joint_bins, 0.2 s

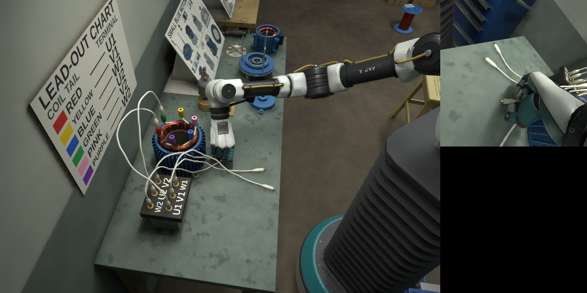R joints 26 45 71 80 -91 -80, 459 -454 20, 5 2 -100, 37 93 4, 13, tips 18 27 107, 17 67 108, 7 43 74, -10 40 66, -21 39 59. Torso joints 337. Base. Camera 834 143 911, -33 -55 -77, -86 51 0

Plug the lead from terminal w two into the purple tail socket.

129 127 127 127 128 127 34 128 128 128 128 128 128 128 128 128 128 128 128 128 128 128 128 128 128 128
